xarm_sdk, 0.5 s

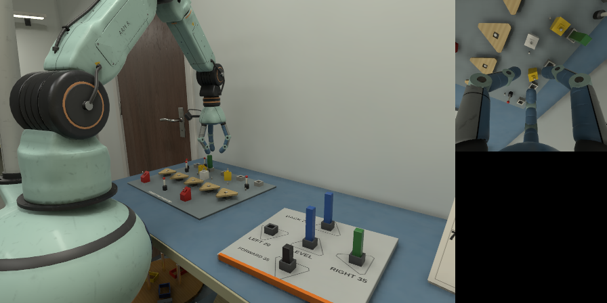R 497 188 119, -1 -1 -100, 100 1 -1, 37, tips 0 -26 147, 23 13 147, -23 14 147. Base. Camera -153 -591 348, 66 72 -23, 73 -68 -4
arm.set_servo_cartesian([497.2, 188.2, 118.8, -179.3, 0.3, 90.6])
arm.set_gripper_position(223)
arm.move_thumb(0.0, -26.4, 147.0)
arm.move_index(23.2, 13.1, 146.6)
arm.move_middle(-23.3, 13.5, 146.8)
base.move(0.0, 0.0, 0.0)

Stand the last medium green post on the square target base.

arm.set_servo_cartesian([542.5, 276.5, 108.6, -179.8, -0.2, 90.1])
arm.set_gripper_position(228)
arm.move_thumb(0.0, -27.3, 146.9)
arm.move_index(23.2, 13.9, 147.0)
arm.move_middle(-23.9, 13.9, 146.9)
